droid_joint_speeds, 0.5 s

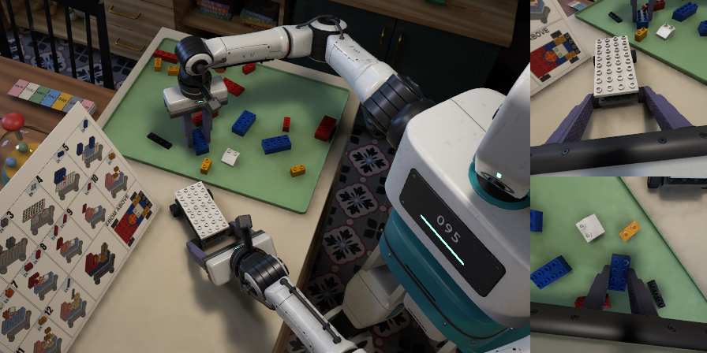R joints -41 65 49 103 -107 99 -87, 278 -578 24, 0 0 -100, 99 -16 0, 31. L joints 75 -12 -102 72 85 -27 -8, 372 -330 20, -1 -77 -64, -100 1 0, 89. Torso joints 355. Base. Camera 658 230 1110, -34 -48 -81, -85 52 5

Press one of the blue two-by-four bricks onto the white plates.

[0.01, 0.02, 0.09, 0.02, 0.04, 0.11, 0.01, 1.00, 0.00, 0.00, 0.00, 0.00, 0.00, 0.00, 0.00, 0.38, 0.000, 0.000, 0.000, 0.000]
